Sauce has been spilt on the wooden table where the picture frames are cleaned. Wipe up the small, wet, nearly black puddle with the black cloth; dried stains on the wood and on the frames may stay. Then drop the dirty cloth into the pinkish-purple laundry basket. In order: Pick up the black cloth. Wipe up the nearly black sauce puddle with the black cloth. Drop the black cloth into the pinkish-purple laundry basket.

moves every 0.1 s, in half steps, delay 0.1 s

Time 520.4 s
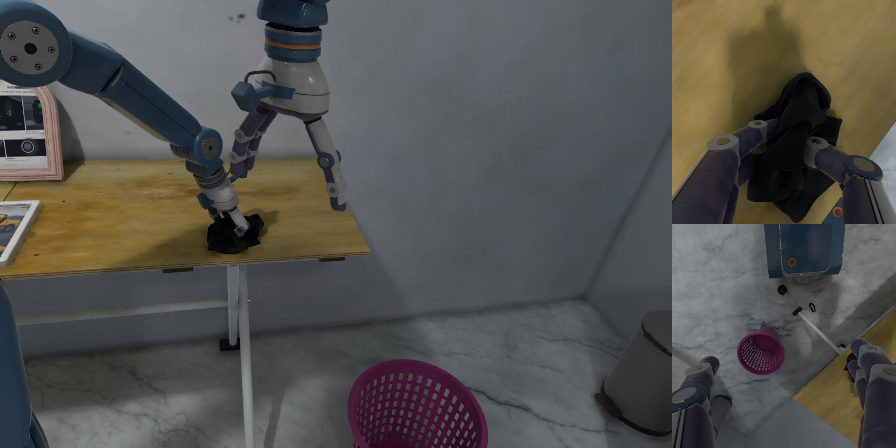C533 R490565371500600501415499552126t500425646i512574647m488574647e446491300 L458640453522595524575500433003t500515642i512494646m488496642e405533385

hold
hold
hold
hold
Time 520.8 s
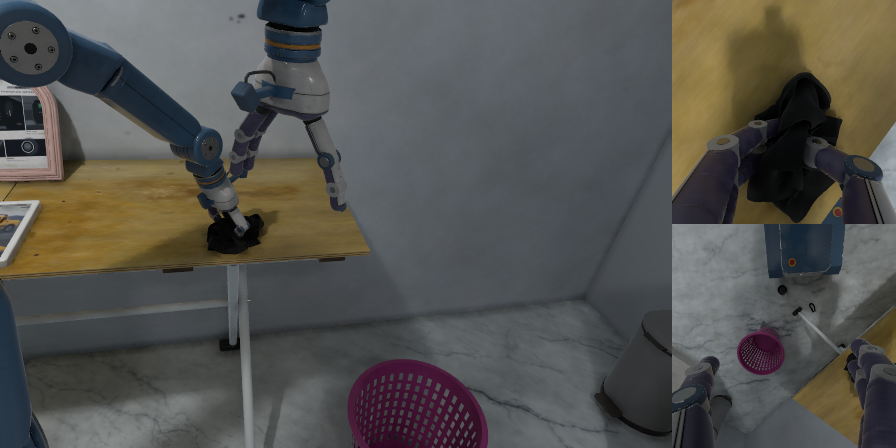C533 R490565371500600501415499552126t500425646i512574647m488574647e446491300 L458640453522595524575500433003t500515642i512494646m488496642e405533385

hold
L495490496
L495478496500502500500
L498466496500502500500t500475487i500525487m500514493
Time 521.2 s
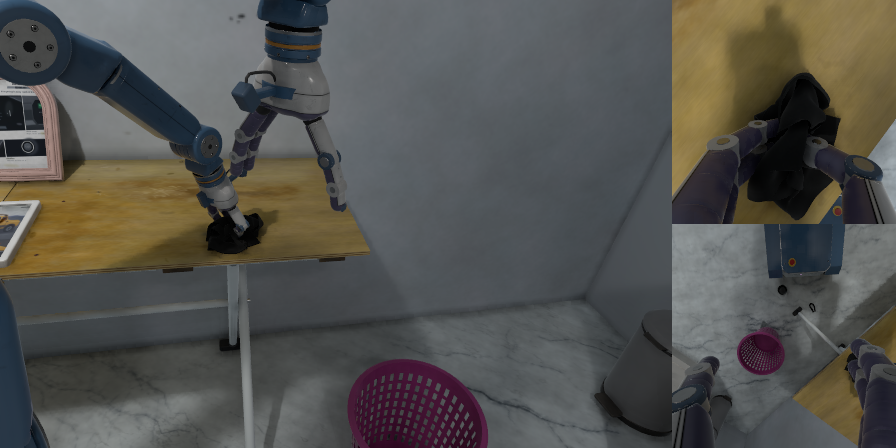C533 R490565371500600501415499552126t500425646i512574647m488574647e446491300 L458639453521595524575500433003t500515642i512494646m488496642e405533385

L498458496500502500500t500480491i500521490m500510496
L499454494499504502500t500486495i500516493m500505498
L501452496499508502500t500490496i500513494m500503499
L499454494500516500500t500489496i500514494
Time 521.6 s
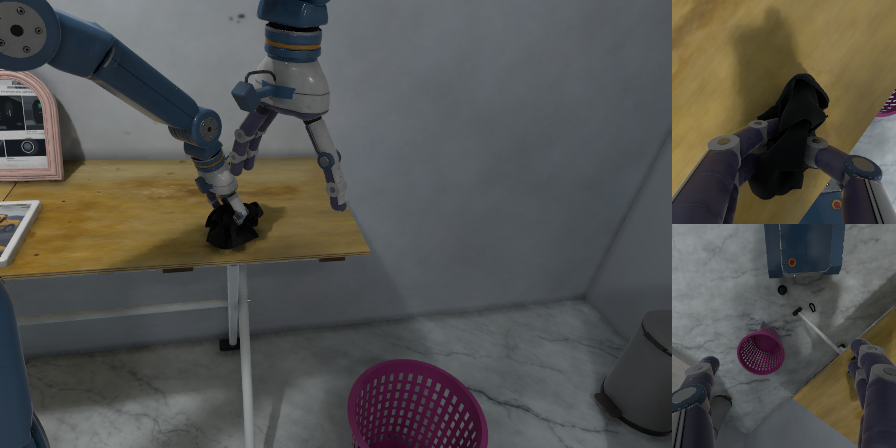C533 R490565371500600501415499552126t500425646i512574647m488574647e446491300 L458632453521595524573500432004t500516643i512494646m488495643e403528383

L496454492498522499500t500488496
L493454489498524499500
L493454487500526500500
L493456487500526500500i500515493m500505498
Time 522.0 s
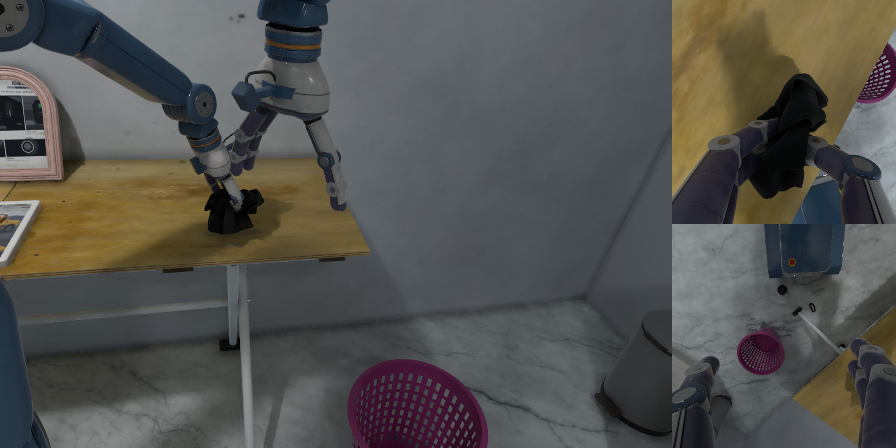C533 R490565371500600501415499552126t500425646i512574647m488574647e446491300 L457621452525595519561500421005t500516644i512494647m488495643e400523381

L490460487500524500500t500487495
L491462488500522500500
L494466488500520500500
L494472488498516499500
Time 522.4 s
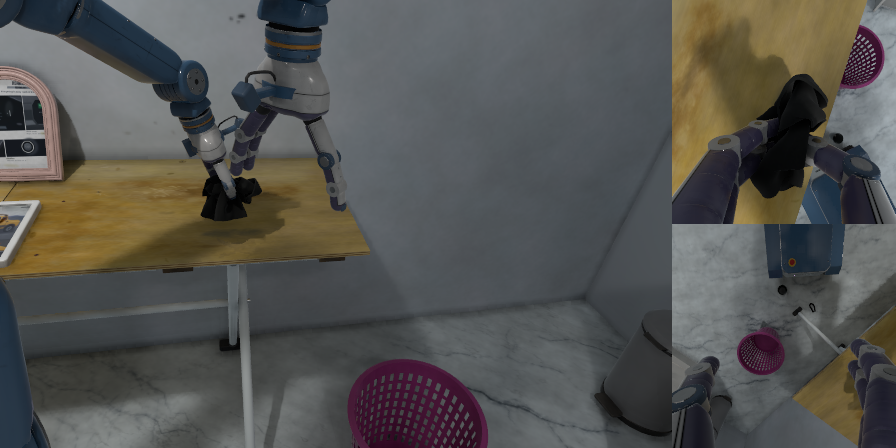C533 R490565371500600501415499552126t500425646i512574647m488574647e446491300 L456614450527595516548501412005t500516644i512494647m488495644e397518380

L495478491498514499500
L496488492
Lm500505498
L499498494
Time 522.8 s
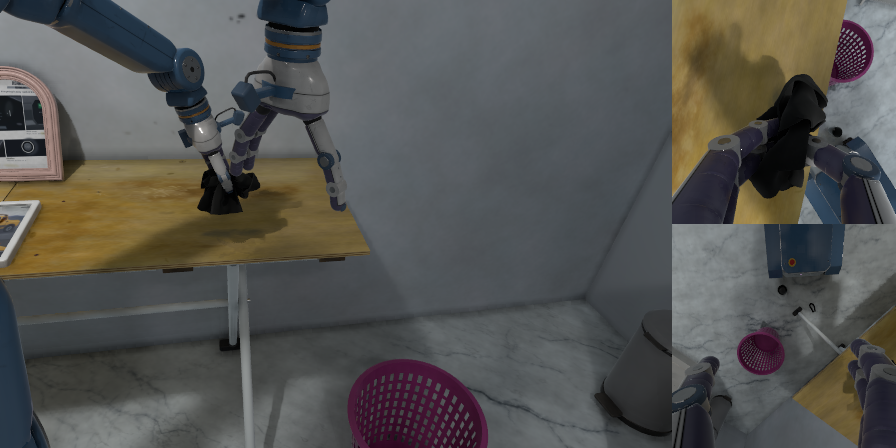C533 R490565371500600501415499552126t500425646i512574647m488574647e446491300 L455609449529595512540500408005t500516644i512494647m488495643e395516379

hold
hold
hold
hold
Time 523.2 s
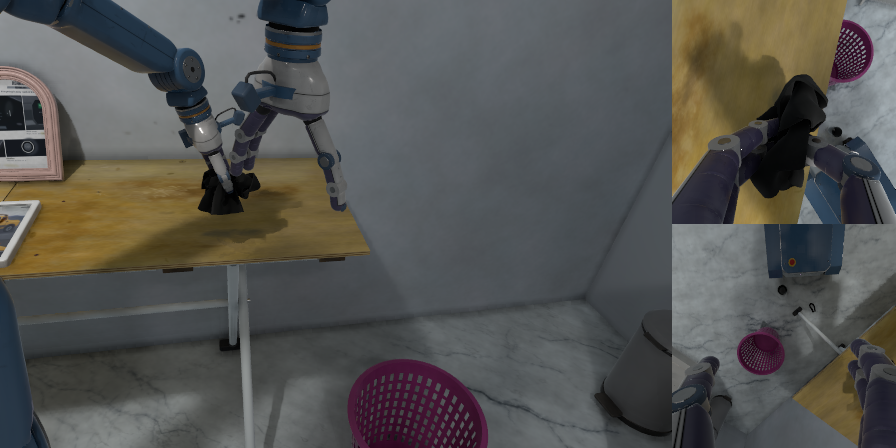C533 R490565371500600501415499552126t500425646i512574647m488574647e446491300 L455609449529595512540500408005t500516644i512494647m488495644e395516379

hold
hold
hold
Rt500501500i500499500m500499500 L498496496500502500500
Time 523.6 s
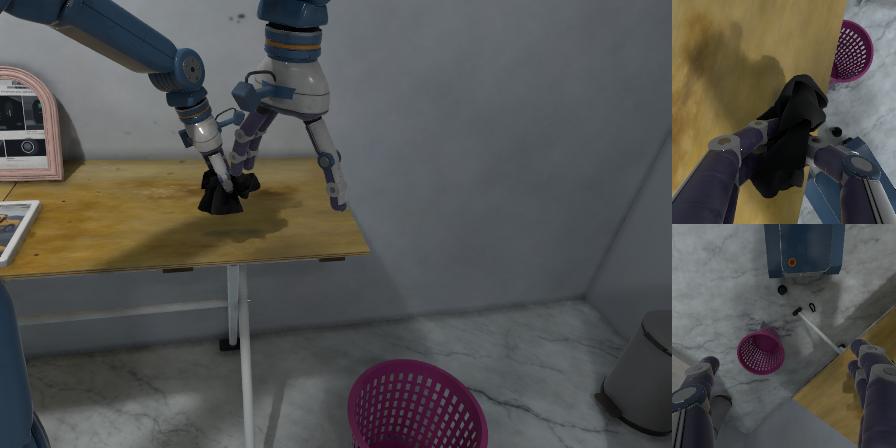C533 R490565371500600501415499552126t500425646i512574647m488574647e446491300 L455609449529595512540500408005t500516644i512494647m488495644e395516379

R496500502499506504500t500512500i500488500m500488500 L498494496500506500500
R495500506500510510500 L498494493500508500500
R497502508500512513500t500511499i500489499m500489499 L499492492501510498500
R495504509500514513500t500507499i500490499m500490499 L501490493501512498500
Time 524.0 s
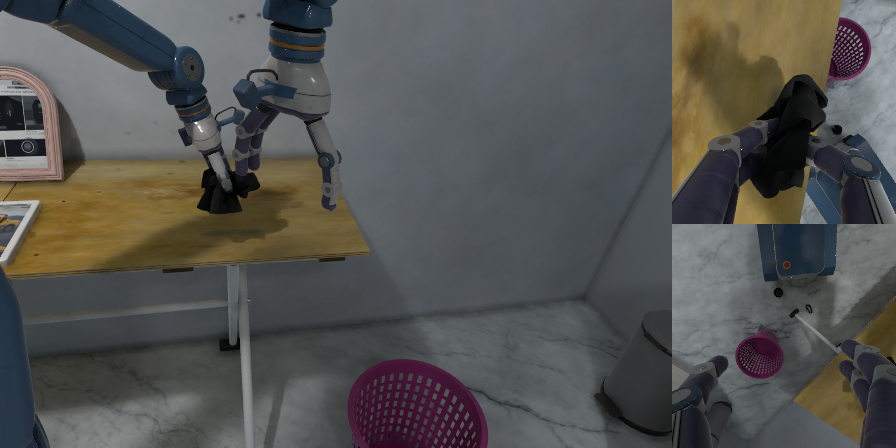C533 R490565373495600501418495557110t500436646i512563647m488563647e448491301 L455609449529595511536500407005t500516644i512494647m488495644e395516379

R494502511499516514500t500506500i500489500m500489500 L501488493500514500500
R493502512499516517500t500506500i500488500m500488500 L499488494500514500500
R493504512499518517500t500506500i500495500m500495500 L501490493500514500500
R495504513499520517500t500507500i500495500m500495500 L502488491500516500500
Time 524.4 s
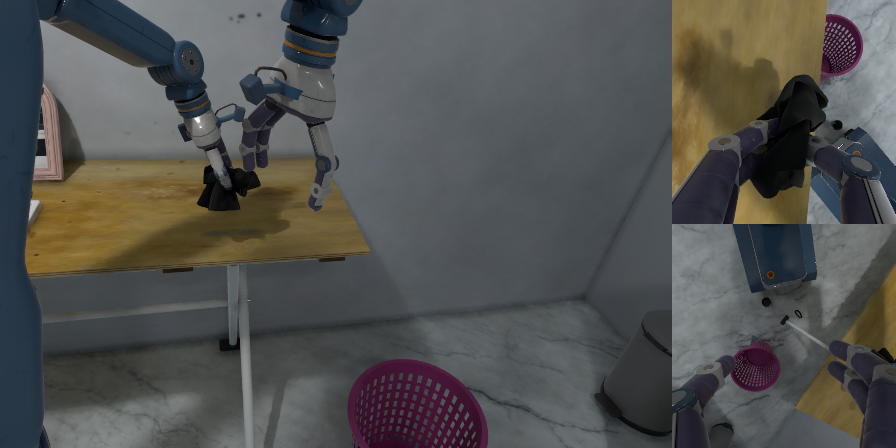C533 R489566375485599501425488565093t500442646i512552647m488552647e454493303 L455607448530595509528500404004t500516644i512494647m488495644e394515380

R493502515501520518500t500508500i500496500m500496500 L500486490500518500500
R493504515500520520500t500501500i500499500m500499500 L499486492500518500500
R493504515500520520500t500507501i500491500m500491500 L499486492498518499500
R492506517501522521500t500502500i500498500m500498500 L499486492498518499500
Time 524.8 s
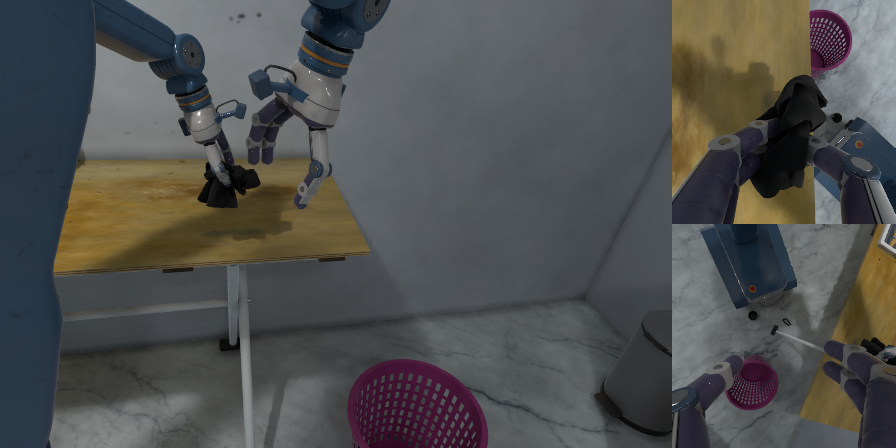C533 R488567380470595504440478577081t500449646i512547647m488547647e461495306 L456604447531595505514500401004t500516644i512494647m488495643e393515380

R491506518500524523500t500504500 L499486492501520498500
R491504518500524523500t500506499i500496500m500496500 L500486490501520498500
R491504518500524523500t500501500i500501500m500501500 L500486490500520500500
R491506518499524524500 L500486490500520500500
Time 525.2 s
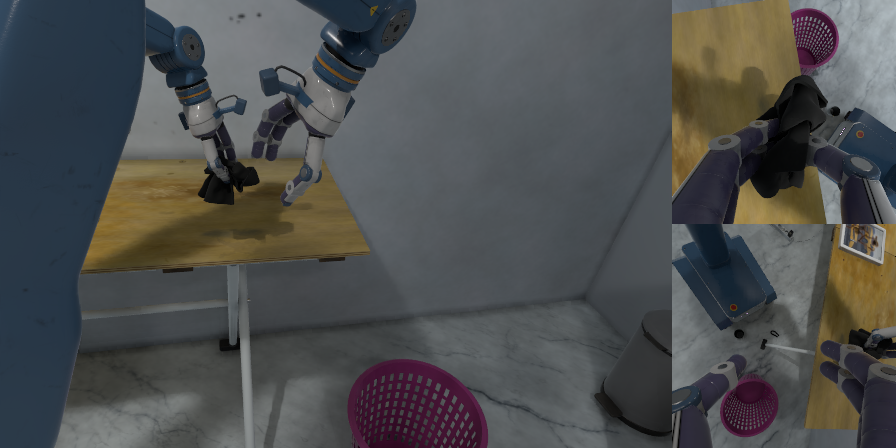C533 R486568385456589510459470586071t500455646i512543647m488543647e468497308 L456602446532595500500500400004t500516644i512494647m488495643e393515381

R490506520499526524500t500498500i500503500m500503500 L499486492498522499500
R491506521500526523500 L499486492498522499500
R491506521499526524500 L499484492500522500500
R491506521500526526500 L500482490500522500500
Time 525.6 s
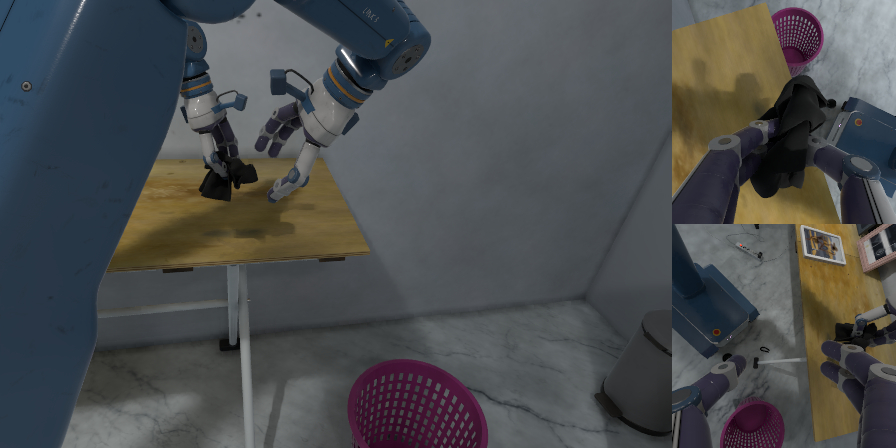C533 R485570390443580518482466592075t500454646i512545647m488545647e473500310 L457599446532595494484500401004t500516644i512494647m488495643e392516382

R491506518502526524500 L500484490500520500500
R491506518499526524500 L501484488501520498500
R490506520499526524500 L500484487501522498500i500515494
R491506521499526524500 L499484489498522499500
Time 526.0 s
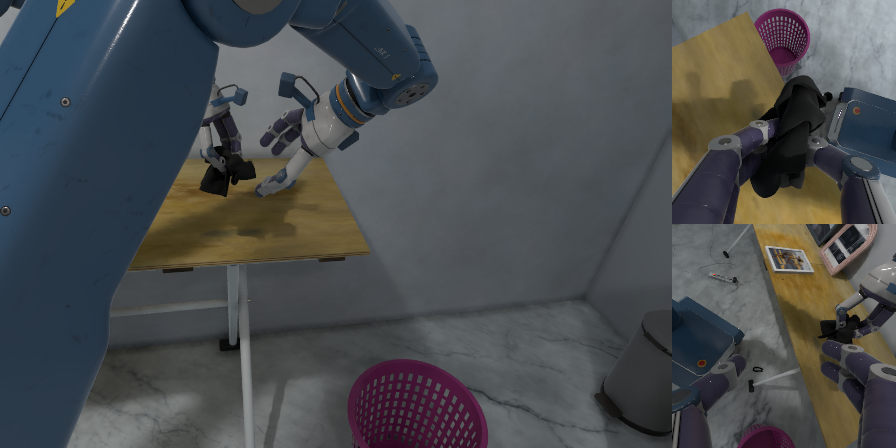C533 R483571396434569529507466594075t500453646i512545647m488545647e478502311 L457596444531595490469500405004t500516644i512495647m488495643e393517382

R491506521500526523500 L500484490498520499500m500505498
R490506520500526523500 L500484490500520500500i500515493
R489504517500524523500 L499484489500520500500t500486494
R489504517500524523500 L499486489500520500500
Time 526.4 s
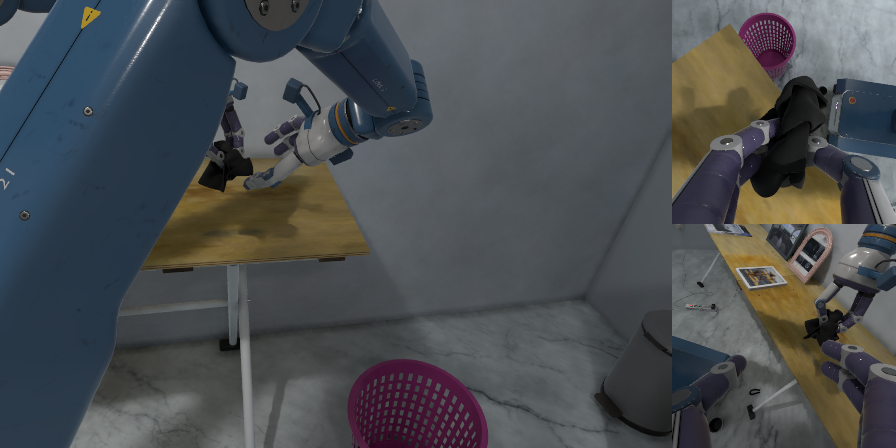C533 R482573401430559541527470591075t500453646i512545647m488545647e480504312 L458593443529595486456500410004t500516644i512495647m488496643e393519383

R491504518500524523500 L499486489500520500500
R491504518500524523500 L499488489498520499500
R491504518500524520500 L499488489500518497500
R489504517500522520500 L497486488501518498500
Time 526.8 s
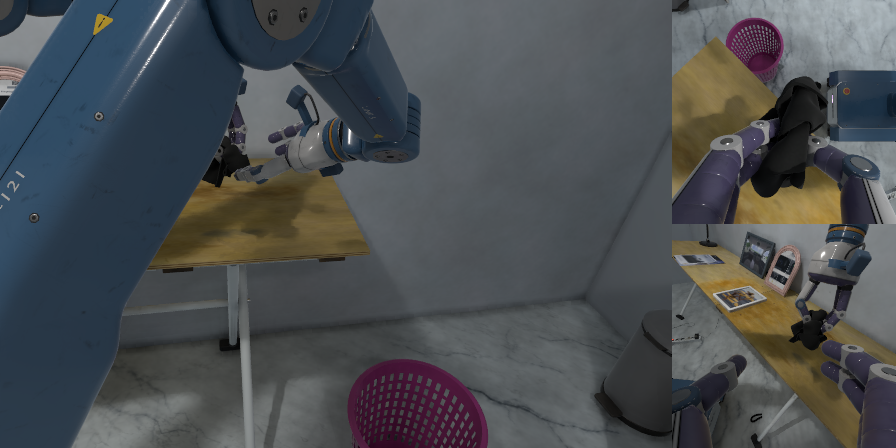C533 R480574406429545554550478584075t500453646i512545647m488545647e481505312 L458590442526595481442500419003t500516644i512495647m488496643e394521385

R489504517500520520500 L497486488500518500500
R492504517499518517500 L497488488500516500500
R492504517499518517500 L495492486500514500500
R492504514500518516500 L494494485498514499500
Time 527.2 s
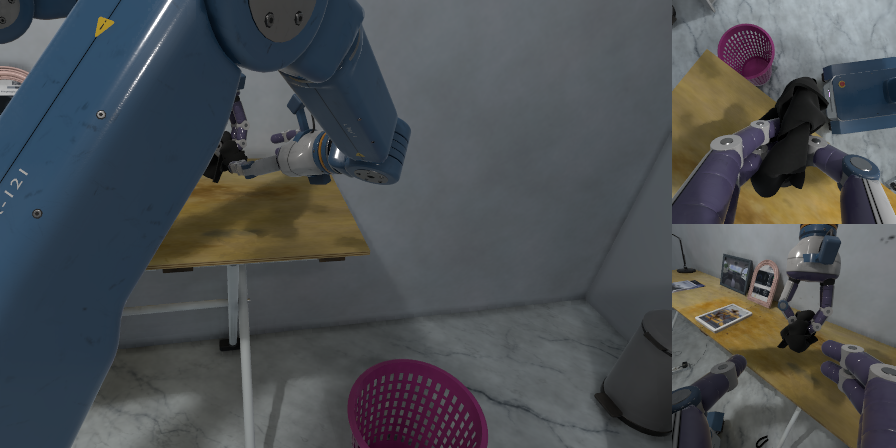C533 R479575411433536564565487575075t500453646i512545647m488545647e481506314 L459587442524595478432500427003t500516644i512495647m488496643e395522385

R491502511499516514500 L492494484497514500500
R490502510500516513500 L492496484499512502500
R491502511500514513500 L492500484499510502500
R493500509501512511500 L492500484497510500500
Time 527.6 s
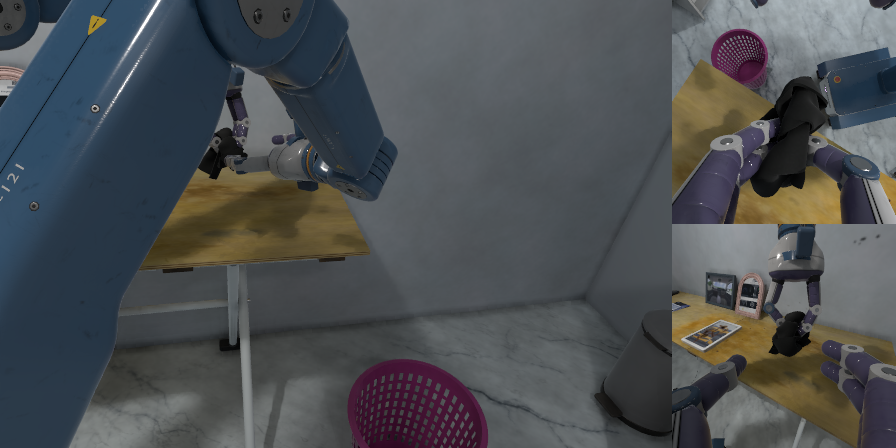C533 R477576414437530571573494568075t500453646i512545647m488545647e479506316 L459586441522595476426500433003t500516644i512495647m488496643e396524386

R496500505 L491502485
R498500499500502503500
R498498496
Lt500483493i500518492m500508497
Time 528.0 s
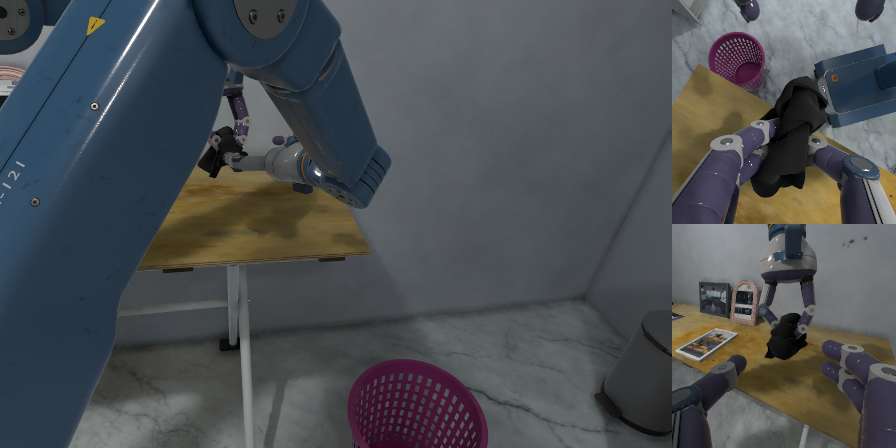C533 R477576416439527575577498564075t500453646i512545647m488545647e478507318 L459585441521594474423500436003t500516644i512495647m488496643e397525387

Lt500480490i500520489m500510495
Lt500477488i500523488m500513494
R497496495 Lt500473485i500525485m500515492
Lt500471483i500527484m500517491
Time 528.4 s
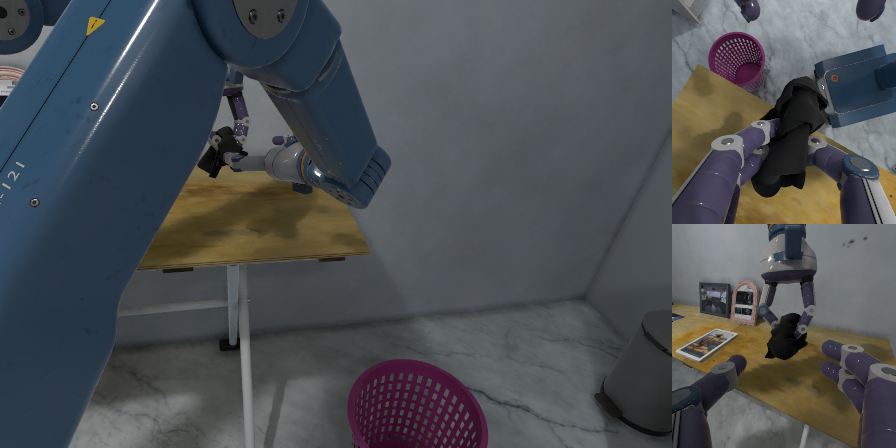C533 R477576415439527575577498564075t500453646i512545647m488545647e478507318 L459585441521594474423500436002t500515644i512496647m488497643e396525387

R497496495 Lt500469482i500528483m500518490
hold
L491506485500502500500t500470482
hold
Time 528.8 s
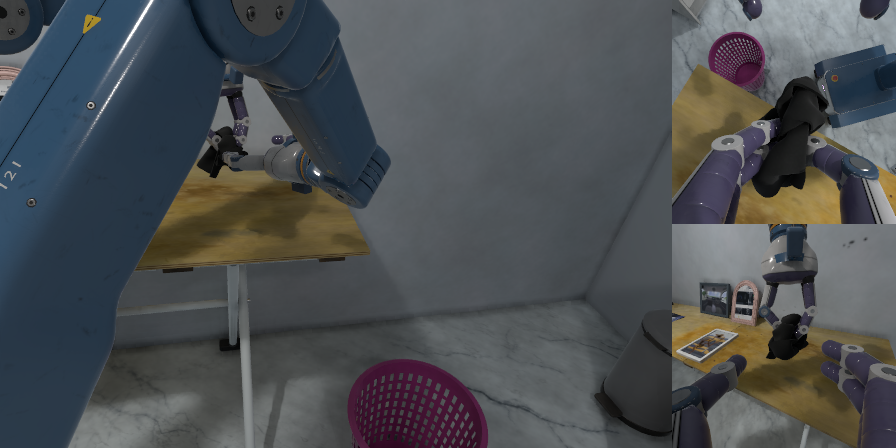C533 R477576415439527575577498564075t500453646i512545647m488545647e477506317 L459585441521594474423500436001t500515644i512496647m488497643e396525387

hold
L490506487499500502500
hold
hold
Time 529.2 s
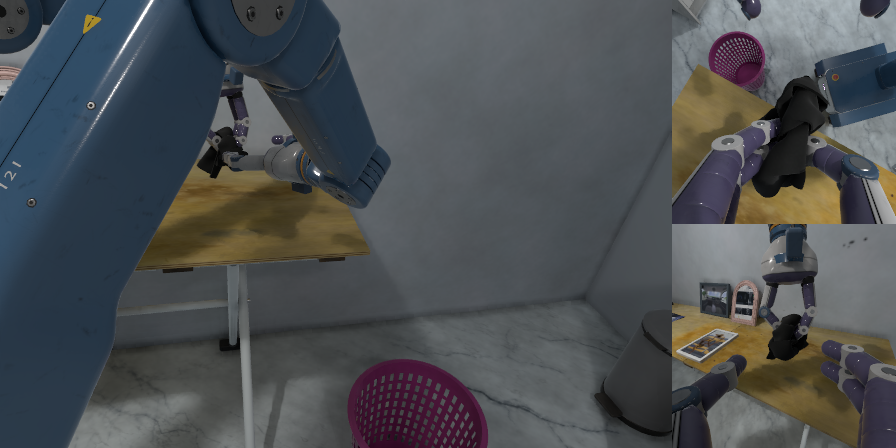C533 R477576415439527575577498564075t500453646i512545647m488545647e477506317 L459585441521595475423500436001t500515644i512496647m488497643e397525386

hold
hold
R492502504
R487506510
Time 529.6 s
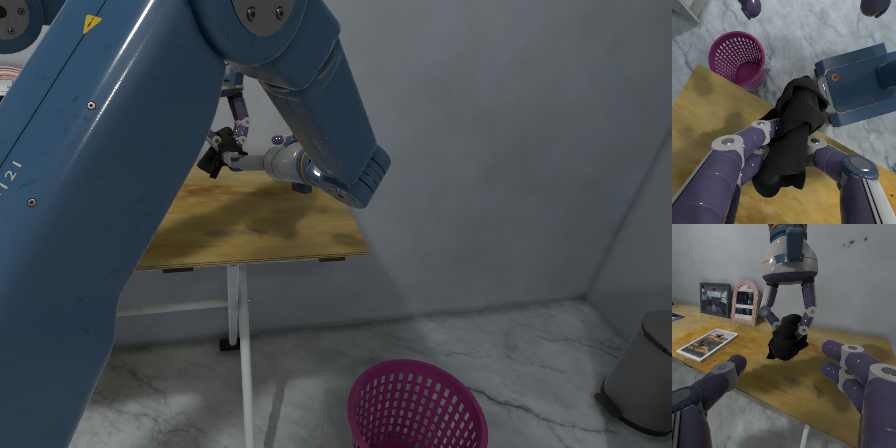C533 R477576415439527575577498564075t500453646i512545647m488545647e477506317 L459585441521595475423500436001t500515644i512496647m488497643e397525387

R483508515
R481508518
R480508520
R478510521
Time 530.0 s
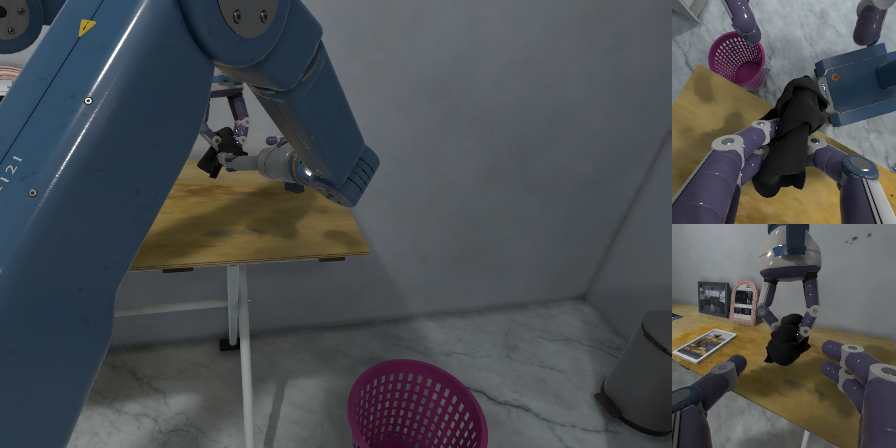C533 R473578419439527575577498564075t500453646i512545647m488545647e474508321 L459585441521595475423500436001t500515644i512496647m488497643e397525387

R478512521
R478512521
R478510521
R480508520
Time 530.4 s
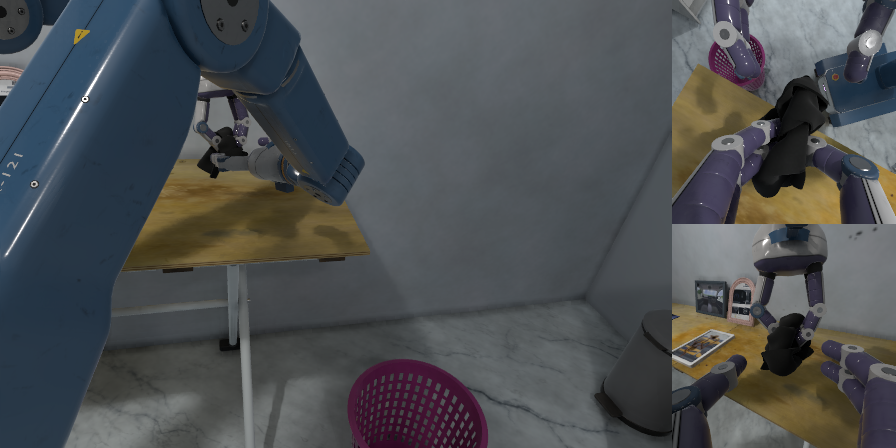C533 R469581425439527575577498564075t500453646i512545647m488545647e470511327 L459585441521595475423500436001t500515644i512496647m488497643e397525387

R483506515
R484506510
hold
R496498499
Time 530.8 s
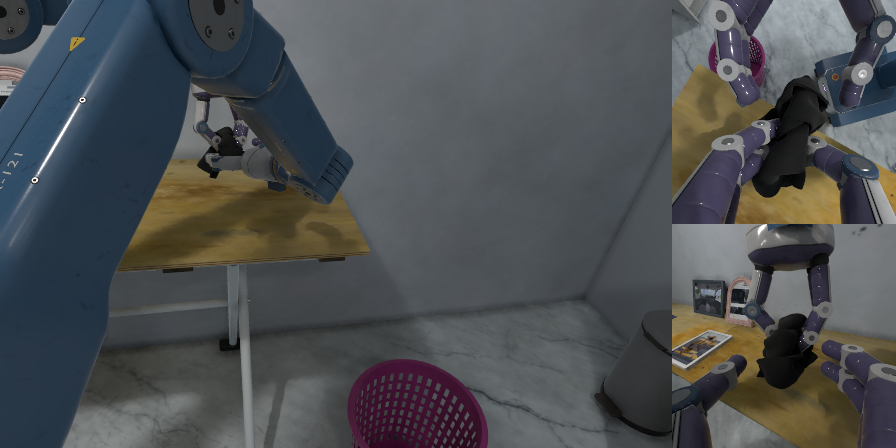C533 R466583428439527575577498564075t500453646i512545647m488545647e467513330 L459585441521595475423500436001t500515644i512496647m488497643e397525387

hold
hold
Rt500505500i500495500m500495500
hold
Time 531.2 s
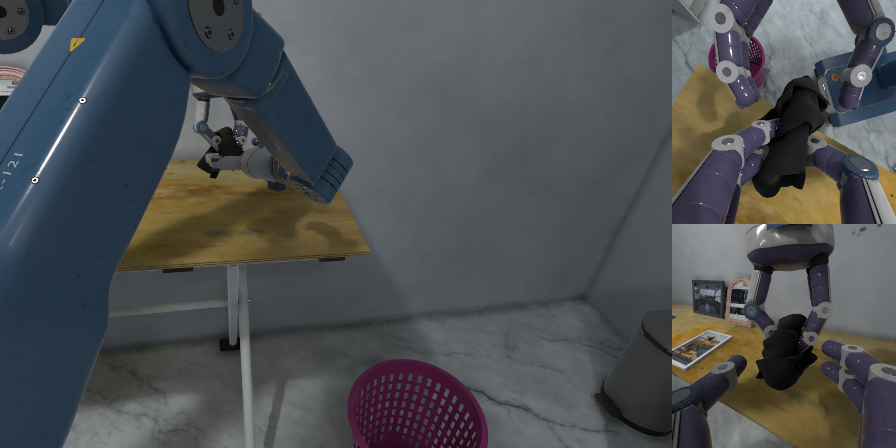C533 R466583429439527575577498564075t500453646i512545647m488545647e467514330 L459585441521595475423500436001t500515644i512496647m488497643e397525387

Rt500505500i500495500m500495500
Rt500505500i500495500m500495500
Rt500505500i500495500m500495500
Rt500505500i500495500m500495500
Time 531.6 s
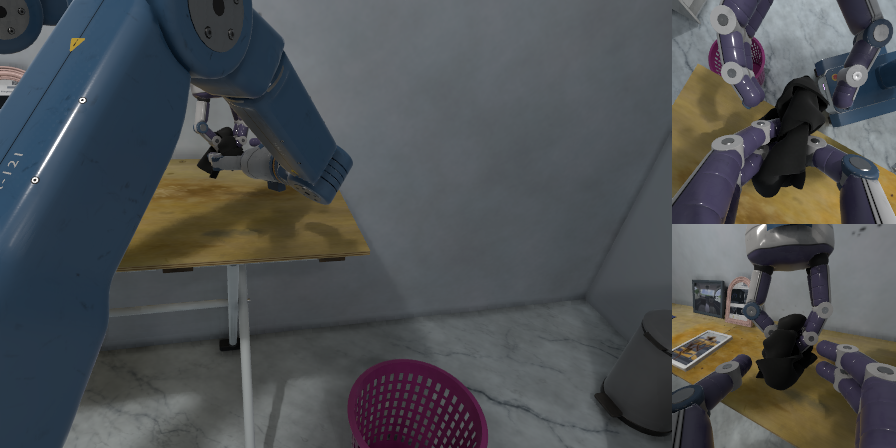C533 R466583429439527575577498564063t500460646i512539647m488539647e467514330 L459585441521595475423500436001t500515644i512496647m488497643e397525387

Rt500505500i500495500m500495500
Rt500505500i500495500m500495500
Rt500505500i500495500m500495500
Rt500505500i500495500m500495500
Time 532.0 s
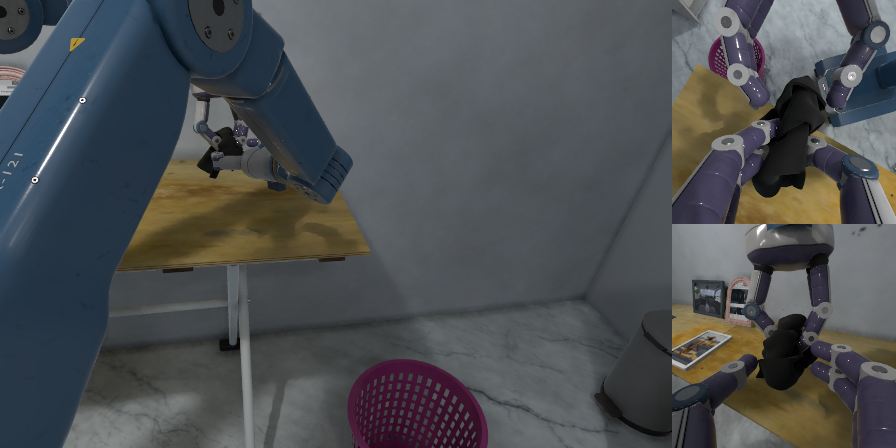C533 R466583429439527575577498564052t500465646i512534647m488534647e467514330 L459585441521595475423500436001t500515644i512496647m488497643e397525387

Rt500505500i500495500m500495500
Rt500505500i500495500m500495500
Rt500505500i500495500m500495500
Rt500505500i500495500m500495500
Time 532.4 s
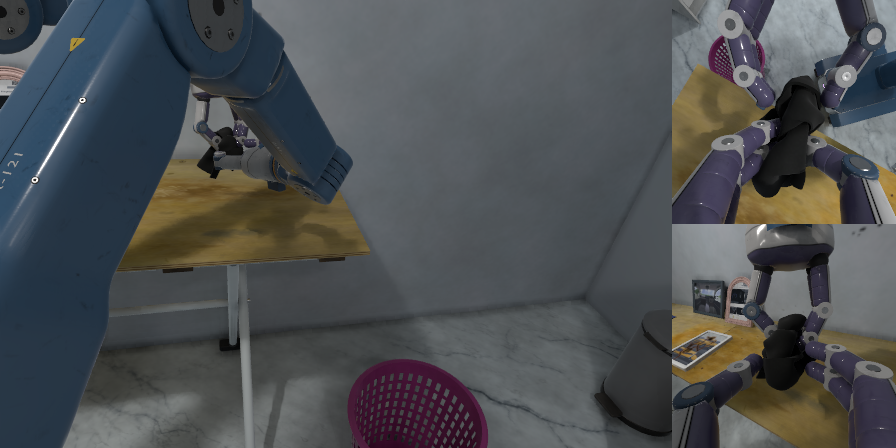C533 R466583429439527575577498564041t500471646i512529647m488529647e467514330 L459585441521595475423500436001t500515644i512496647m488497643e397525387

Rt500505500i500495500m500495500
Rt500505500i500495500m500495500
Rt500505500i500495500m500495500
Rt500505500i500495500m500495500
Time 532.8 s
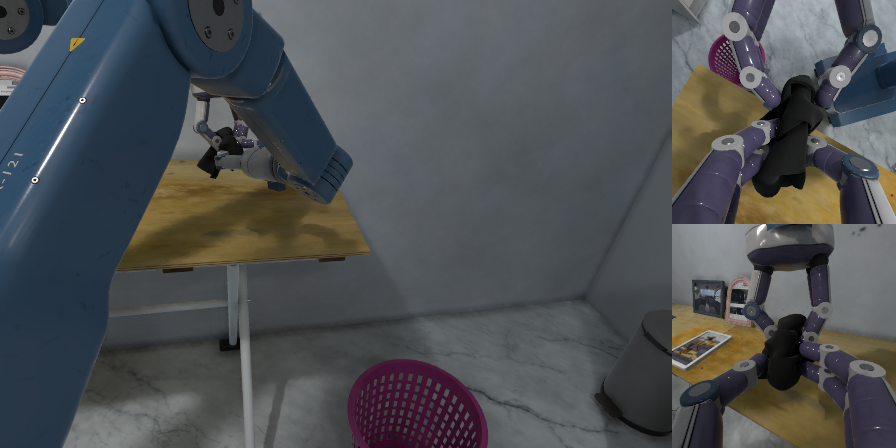C533 R466583429439527575577498564029t500477646i512523647m488523647e467514330 L459585441521595475423500436001t500515644i512496647m488497643e397525387

Rt500505500i500495500m500495500
Rt500505500i500495500m500495500
Rt500505500i500495500m500495500
Rt500505500i500495500m500495500
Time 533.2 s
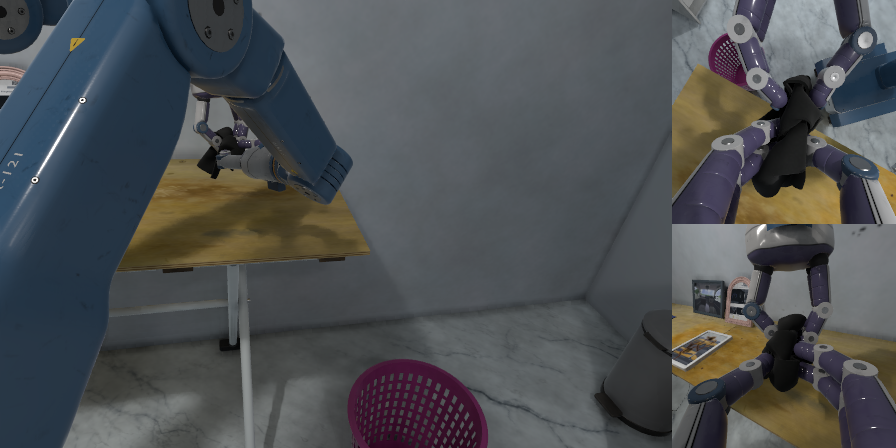C533 R466583429439527575577498564018t500483646i512517647m488517647e467514330 L459585441521595475423500436001t500515644i512496647m488497643e397525387

Rt500505500i500495500m500495500
Rt500505500i500495500m500495500
Rt500505500i500494500m500494500
Rt500506500i500494500m500494500
